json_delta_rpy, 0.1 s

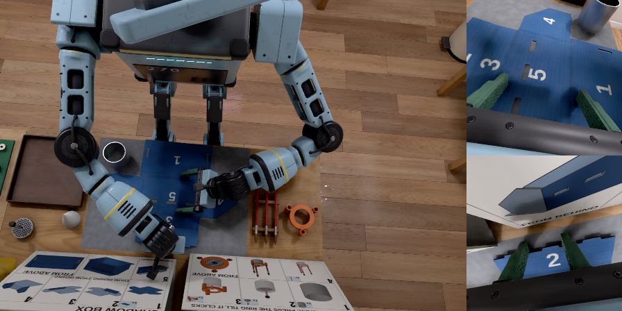R 571 -19 13, -3 0 -100, -4 -100 0, 52. L 396 14 18, -3 -78 -62, -100 4 0, 110. Base. Camera 706 88 1212, -35 7 -94, -3 100 8

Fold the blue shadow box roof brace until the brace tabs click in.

{"right": {"position": {"x": -0.3, "y": 0.3, "z": 2.5}, "rotation": {"roll": 0.2, "pitch": 2.3, "yaw": -0.1}}}
